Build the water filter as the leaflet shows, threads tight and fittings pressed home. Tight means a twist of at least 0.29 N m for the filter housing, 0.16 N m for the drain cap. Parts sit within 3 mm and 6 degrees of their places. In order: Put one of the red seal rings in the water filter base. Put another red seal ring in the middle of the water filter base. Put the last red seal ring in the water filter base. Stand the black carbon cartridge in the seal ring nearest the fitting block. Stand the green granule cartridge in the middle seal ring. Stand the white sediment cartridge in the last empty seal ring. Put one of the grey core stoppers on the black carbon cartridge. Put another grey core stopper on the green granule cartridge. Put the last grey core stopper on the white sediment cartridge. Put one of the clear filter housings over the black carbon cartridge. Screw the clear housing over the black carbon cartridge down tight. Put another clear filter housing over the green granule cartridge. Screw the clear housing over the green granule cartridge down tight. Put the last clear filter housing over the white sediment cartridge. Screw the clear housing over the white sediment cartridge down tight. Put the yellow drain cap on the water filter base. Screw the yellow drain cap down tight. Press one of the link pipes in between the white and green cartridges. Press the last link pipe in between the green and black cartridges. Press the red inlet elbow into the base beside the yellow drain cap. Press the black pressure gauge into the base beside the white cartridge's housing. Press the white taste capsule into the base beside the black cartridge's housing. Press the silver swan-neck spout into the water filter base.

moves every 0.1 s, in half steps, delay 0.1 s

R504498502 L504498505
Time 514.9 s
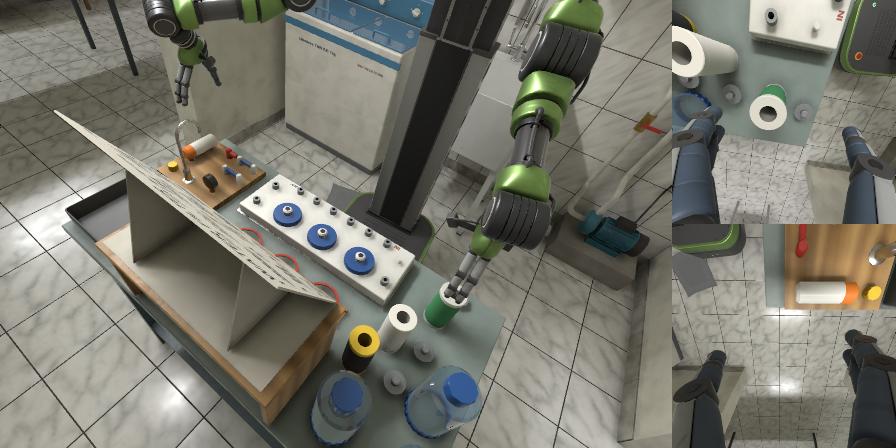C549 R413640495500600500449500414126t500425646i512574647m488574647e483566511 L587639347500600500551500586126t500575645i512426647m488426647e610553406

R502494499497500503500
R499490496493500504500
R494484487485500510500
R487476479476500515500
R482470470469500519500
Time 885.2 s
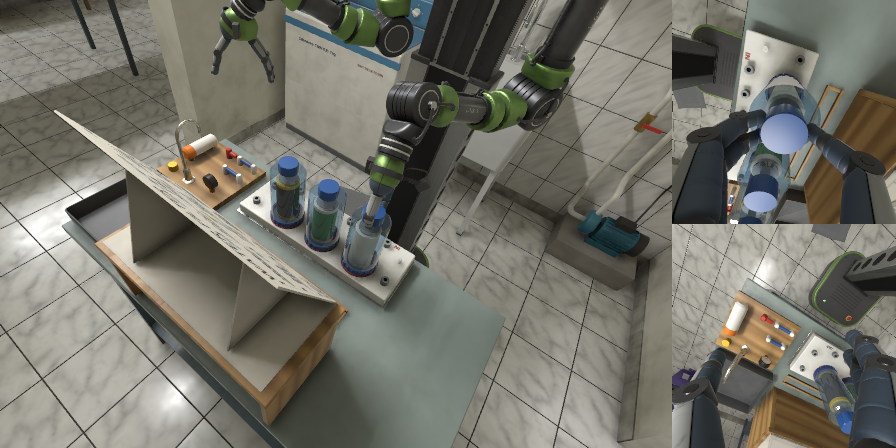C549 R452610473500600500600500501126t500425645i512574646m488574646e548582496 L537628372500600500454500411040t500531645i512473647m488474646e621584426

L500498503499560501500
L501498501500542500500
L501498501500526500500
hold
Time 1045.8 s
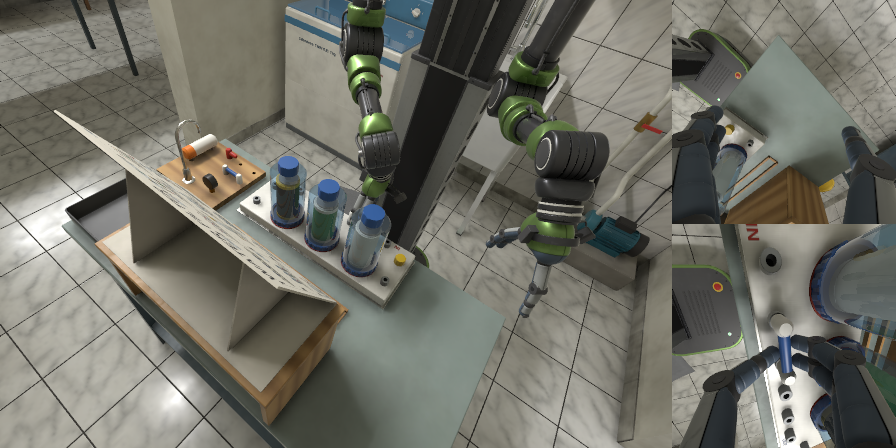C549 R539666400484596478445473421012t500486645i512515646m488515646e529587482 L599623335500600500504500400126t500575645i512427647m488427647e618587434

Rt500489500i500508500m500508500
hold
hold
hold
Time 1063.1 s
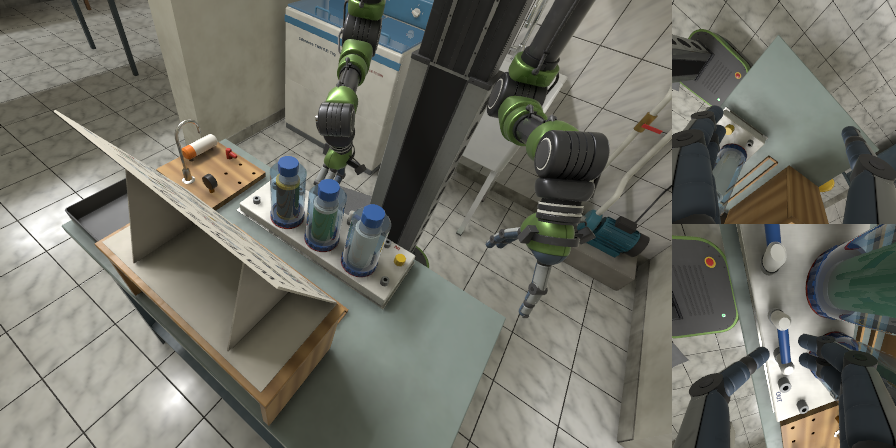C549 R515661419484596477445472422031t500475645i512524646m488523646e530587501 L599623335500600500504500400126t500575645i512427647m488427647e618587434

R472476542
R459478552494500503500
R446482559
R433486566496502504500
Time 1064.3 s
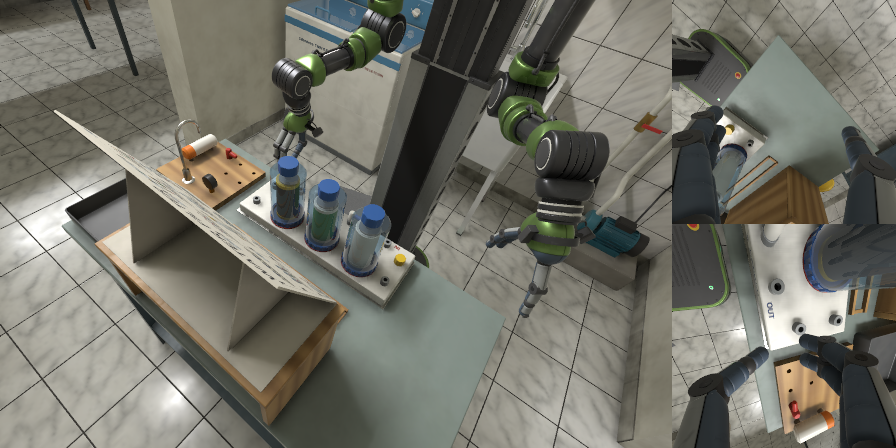C549 R483656446480594473444466424033t500474645i512525647m488524646e545585507 L599623335500600500504500400126t500575645i512427647m488427647e618587434

R390514571500502503500t500499500m500501500
R390518571
R390520568500502503500
R394520563499502504500
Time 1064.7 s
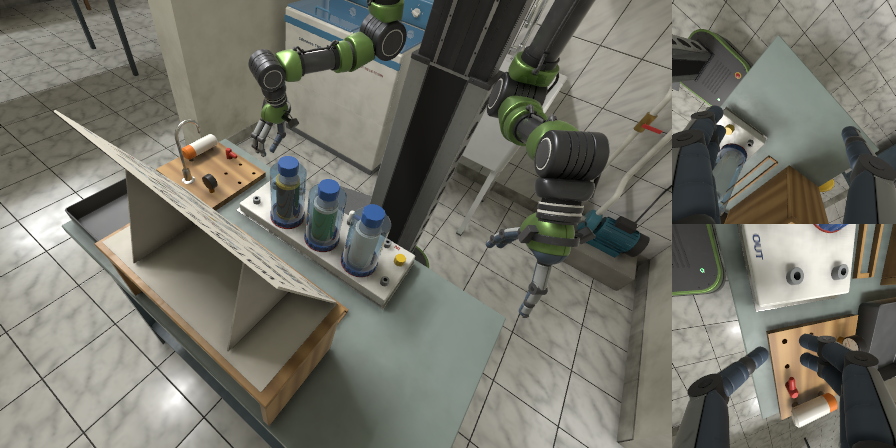C549 R466658456479594472444465425034t500474645i512525647m488525646e543586498 L599623335500600500504500400126t500575645i512427647m488427647e618587434

R402522557i500501500
R415524550499500501500
R426526541499500501500
R438528533499498501500
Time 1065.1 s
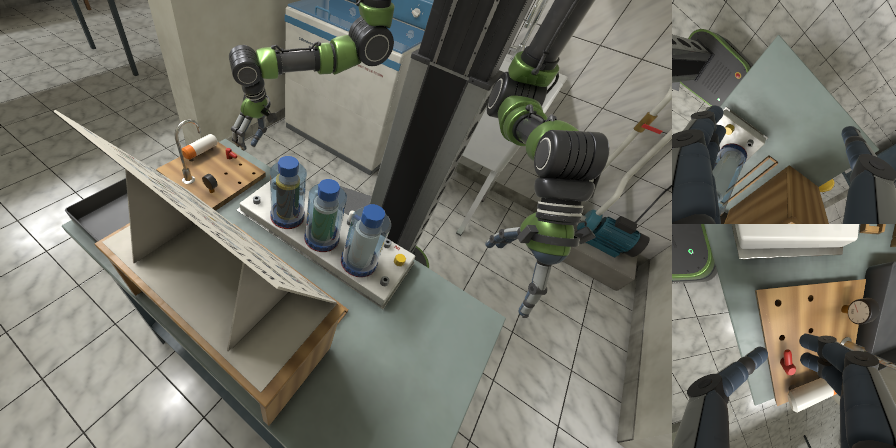C549 R450662465478593471444464425035t500473645i512525647m488525646e534588492 L599623335500600500504500400126t500575645i512427647m488427647e618587434

R452530524499498501500
R463530515
R472528507499500501500
R482528500
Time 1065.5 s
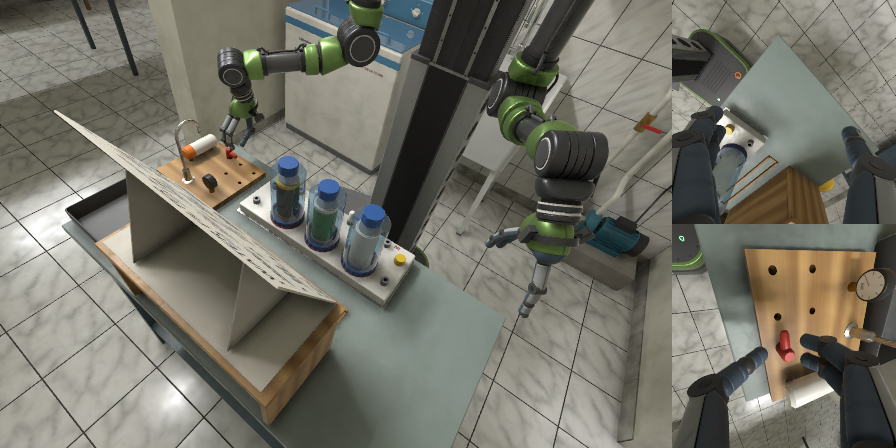C549 R442667469478593470445463425035t500473645i512526647m488525646e526588490 L599623335500600500504500400126t500575645i512427647m488427647e618587434

R487526496
R493528493500500500500
R494526492
R495522493
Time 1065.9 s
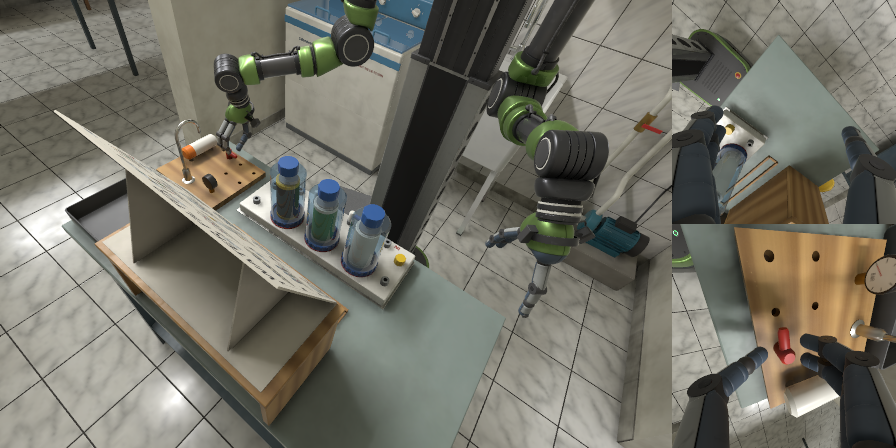C549 R439671469478593470445462425035t500473645i512526647m488525646e523588489 L599623335500600500504500400126t500575645i512427647m488427647e618587434

R497516494
hold
hold
hold
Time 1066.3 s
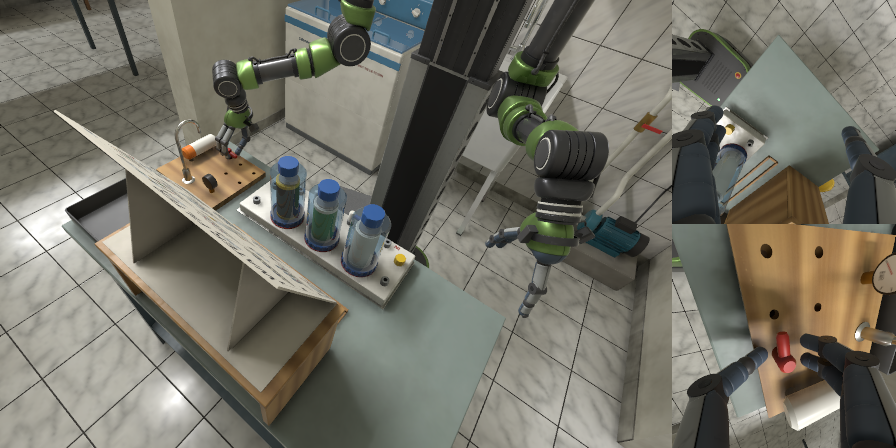C549 R438674468478593470445463425035t500473645i512526647m488525646e520588488 L599623335500600500504500400126t500575645i512427647m488427647e618587434

hold
Rt500504500i500495500m500496500
hold
Rt500504500i500495500
Rt500504500i500495500m500496500
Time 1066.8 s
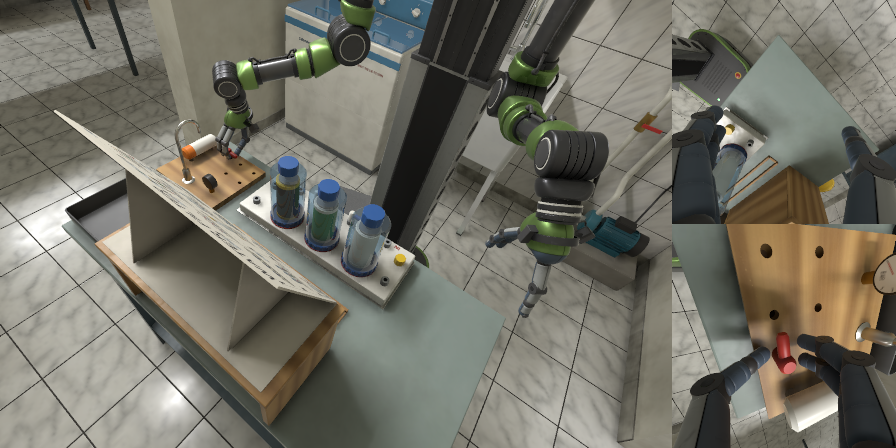C549 R438675468478593470445463425028t500477645i512522647m488522646e520587488 L599623335500600500504500400126t500575645i512427647m488427647e618587434

Rt500504500i500495500
Rt500504500i500495500m500496500
Rt500504500i500495500m500496500
Rt500504500i500495500m500496500
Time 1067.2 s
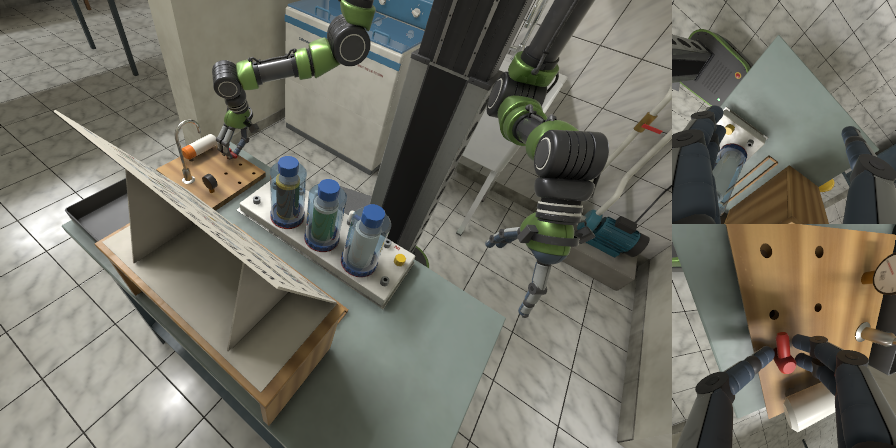C549 R438674468478593470445463425019t500481645i512516647m488518646e520587488 L599623335500600500504500400126t500575645i512427647m488427647e618587434

Rt500504500i500495500m500496500
Rt500504500i500495500m500496500
Rt500499500i500498500m500501500
R501500501t500506498i500495498m500496499
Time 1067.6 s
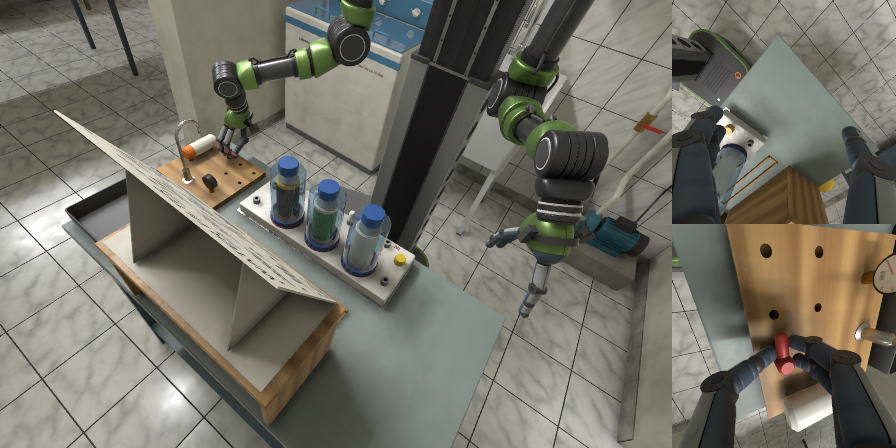C549 R438674468478593470445463425013t500484646i512512647m488516647e520587488 L599623335500600500504500400126t500575645i512427647m488427647e618587434

Rt500514494i500490495m500490496
Rt500521490i500485493m500484494
Rt500516493i500488495m500487495
Rt500512495i500490496m500489496
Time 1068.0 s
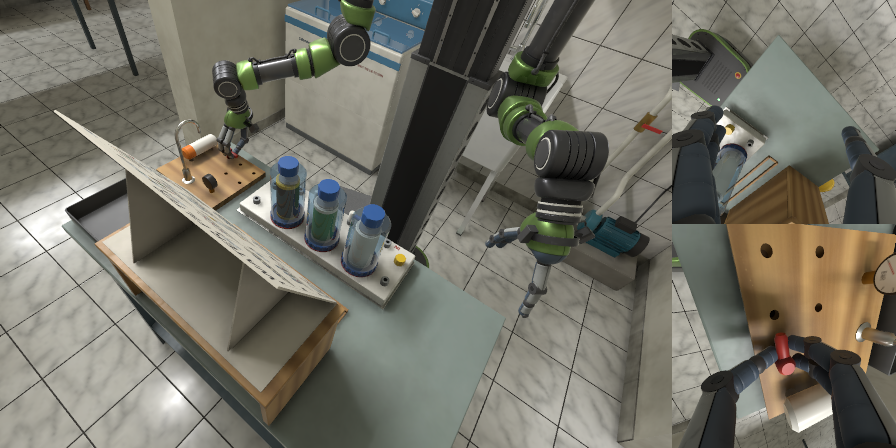C549 R438675468478593470445463425010t500486644i512511646m488515646e520587488 L599623335500600500504500400126t500575645i512427647m488427647e618587434

hold
R501496501
R501492501
R501486501
R501478501
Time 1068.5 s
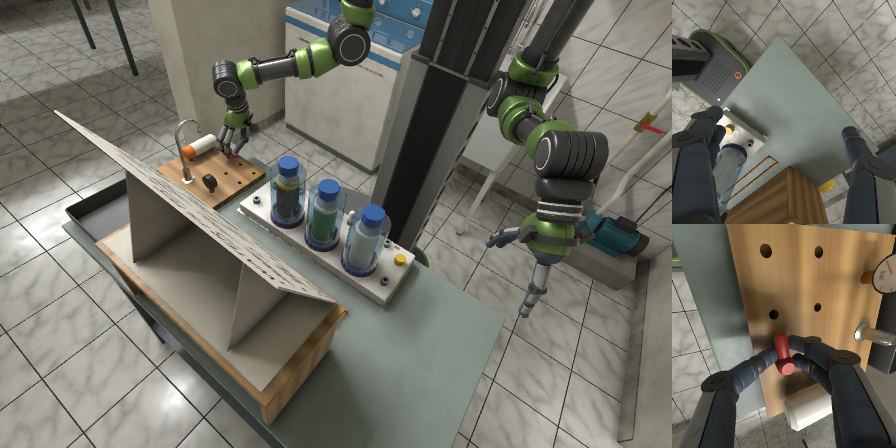C549 R438674468478593470445463425010t500486644i512511646m488515646e520588488 L599623335500600500504500400126t500575645i512427647m488427647e618587434

R503472500
R504468498
R508468497
R519470491501502499500
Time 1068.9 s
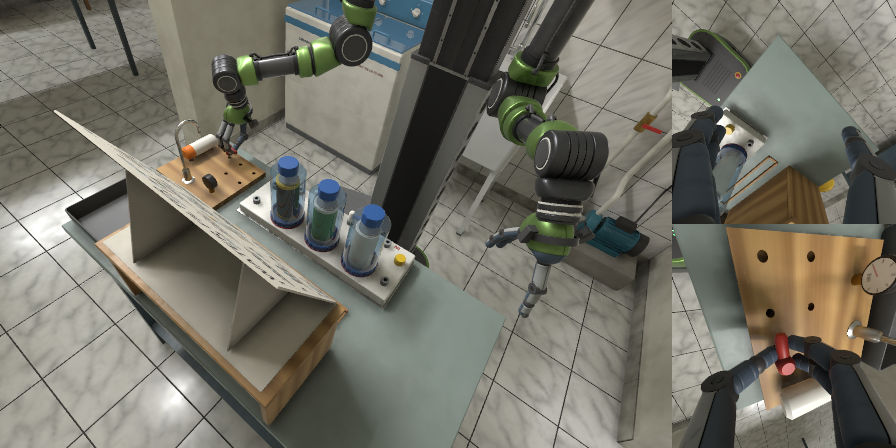C549 R438670468478593470445463425010t500486644i512511646m488515646e522588489 L599623335500600500504500400126t500575645i512427647m488427647e618587434

R532472486
R546474476504502498500
R558476472504502498500
R572478465504502498500
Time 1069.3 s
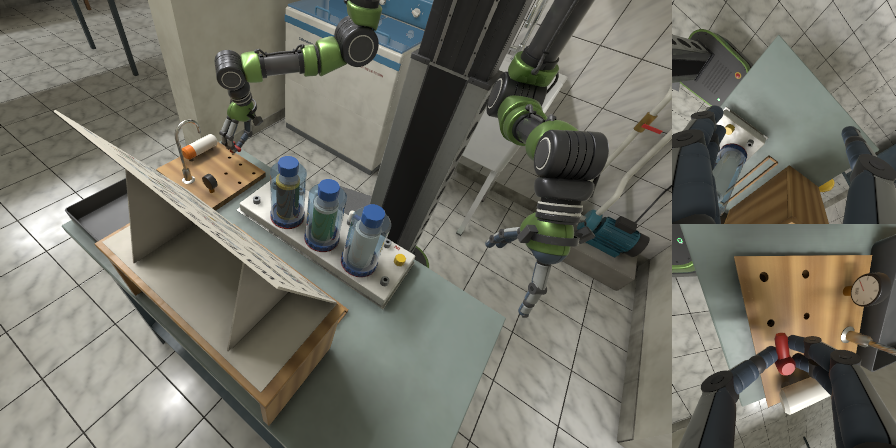C549 R443666465478593472444464425010t500486644i512511646m488515646e526588489 L599623335500600500504500400126t500575645i512427647m488427647e618587434

R586480459504502498500
R597480453503502497500
R609482448503502497500t500514494i500489495m500488495
R615482445504502496500t500516493i500487494m500486494
